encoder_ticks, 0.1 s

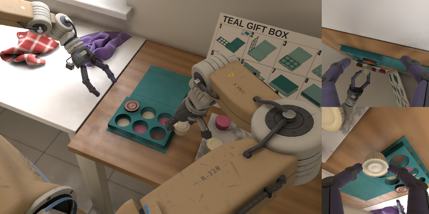R joints 107 31 -112 94 -57 8 10, 478 -189 72, 18 25 -95, -81 59 0, 44, tips 0 -31 146, 0 30 146. L joints 92 26 -128 63 -8 51 -3, 495 117 43, -7 -78 -63, 94 15 -29, 93, tips 0 55 146, 0 -55 147. Torso joints 443. Base. Camera 17 -355 710, 58 30 -76, 53 -85 6
3261,2405,769,3115,1405,2145,2167,44,0,-31,146,0,30,146,3097,2348,592,2766,1962,2625,2017,93,0,55,146,0,-55,147,443,0,0,2048

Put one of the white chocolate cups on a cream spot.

3242,2295,784,3056,1409,2137,2223,29,0,-22,144,0,15,143,3097,2349,592,2767,1962,2625,2017,94,0,56,147,0,-55,147,443,0,0,2048
